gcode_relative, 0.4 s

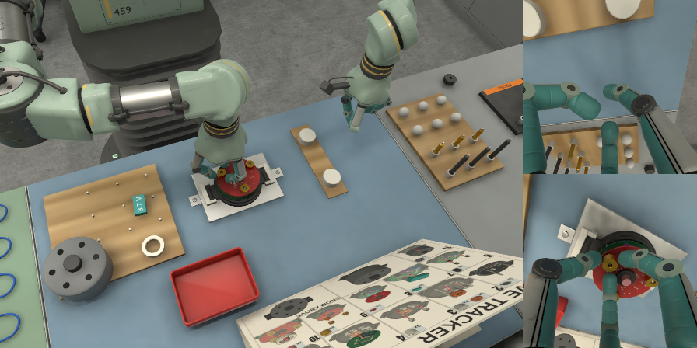R 474 41 65, 0 0 -100, 5 100 0, 23, tips 0 -19 146, 17 10 146, -17 10 147. L 459 358 79, 0 0 -100, -94 -34 0, 9, tips 0 0 147, 16 -10 108, -16 -10 109. Base. Camera 845 -93 721, -44 27 -86, 40 91 8

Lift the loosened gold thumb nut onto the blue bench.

T1 G91 G1 X0.3 Y0.1 Z-1.2 A-0.1 B0.0 C-2.6 S23.0
T2 G91 G1 X0.0 Y0.0 Z0.0 A0.0 B0.0 C0.0 S9.5
